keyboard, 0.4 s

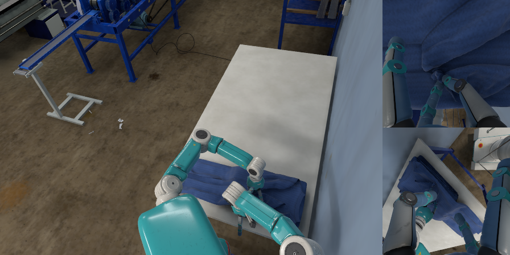R 107 1108 529, 24 96 15, -89 16 43, 45, tips 0 -29 123, 93 0 111, 0 29 123, -96 0 109. L 185 1327 743, 3 100 -2, 96 -2 28, 0, tips 0 0 124, 84 0 118, 0 -11 127, -84 0 118. Base. Camera 1425, -8 74 67, 99 11 0

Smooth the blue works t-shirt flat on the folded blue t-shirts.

L> a10 r12 w1 e2 index -5 0 2 ring 4 0 3
